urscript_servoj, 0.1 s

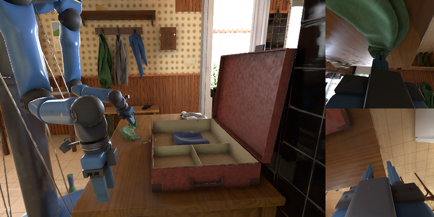R joints 41 3 96 3 -95 -37, 382 -461 59, 9 -1 -100, -5 -100 0, 40. L joints -29 -14 101 -37 -88 -89, 378 202 39, 30 52 -80, -87 49 0, 5. Torso joints 706. Base. Camera 518 -887 388, 5 97 -24, 100 -6 -2
servoj([0.7149, 0.0439, 1.6827, 0.0561, -1.6534, -0.6538]) # right
rq_move(146) # right
servoj([-0.5096, -0.2395, 1.7657, -0.6450, -1.5299, -1.5457]) # left
rq_move(241) # left
set_torso([0.706])
set_base([0.000, 0.000, 0.0000])

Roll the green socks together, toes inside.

servoj([-0.6100, -0.2211, 1.6815, -0.7678, -1.5602, -1.4198]) # left
rq_move(254) # left
